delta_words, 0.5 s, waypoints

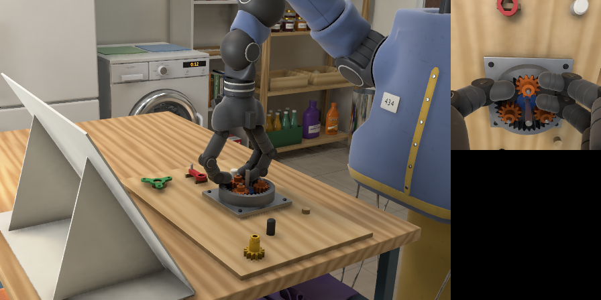R 35 407 1050, 1 100 2, 85 -2 53, 26, tips 0 -25 158, 15 24 160, -15 24 160. Camera 450, 1 31 95, 100 -3 0

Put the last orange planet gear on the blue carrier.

R right 1 up 11 away 1 open 6t500498500i500503500m500502500
